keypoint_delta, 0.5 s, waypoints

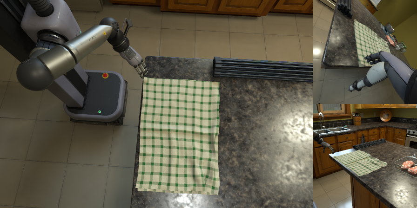R -79 798 443, 4 100 3, 72 -1 -70, 81, tips 13 -9 103, 18 87 105, 4 87 106, -10 88 102. Camera 1767, 0 95 33, 100 0 0

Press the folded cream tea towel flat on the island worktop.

R499526499499499500499501500t500500500i500501500m500500499r500500500
